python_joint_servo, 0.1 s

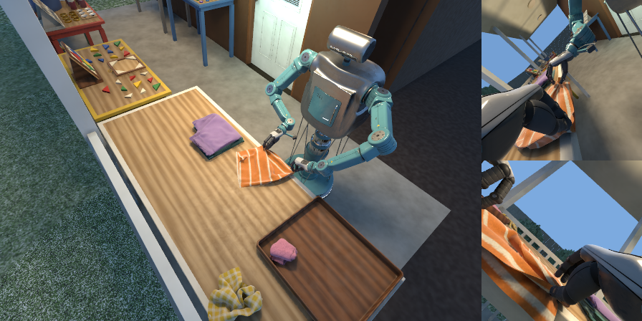R joints 36 29 -82 103 -54 -69 98, 493 -68 833, 71 7 -70, 69 7 72, 18, tips 15 30 124, 21 64 125, 4 64 125. L joints 99 42 -138 89 7 26 62, 470 159 833, 4 -24 -97, -17 95 -25, 0, tips 12 -42 125, 20 -41 122, 4 -52 127. Torso joints 310. Base. Camera 1286 649 1970, -40 -49 -77, -80 60 4
right.servo_j([0.625, 0.503, -1.439, 1.792, -0.935, -1.206, 1.715])
right.gripper.move(0.018)
right.move_thumb(0.015, 0.030, 0.124)
right.move_index(0.021, 0.064, 0.125)
right.move_middle(0.004, 0.064, 0.125)
left.servo_j([1.730, 0.728, -2.401, 1.557, 0.120, 0.461, 1.089])
left.gripper.move(0.000)
left.move_thumb(0.012, -0.042, 0.125)
left.move_index(0.020, -0.041, 0.122)
left.move_middle(0.004, -0.052, 0.127)
torso.move(0.310)
base.move(0.000, 0.000, 0.000)

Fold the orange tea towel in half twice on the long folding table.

right.servo_j([0.631, 0.492, -1.434, 1.767, -0.934, -1.192, 1.725])
left.move_thumb(0.019, -0.072, 0.111)
left.move_index(0.019, -0.030, 0.116)
left.move_middle(0.005, -0.040, 0.120)
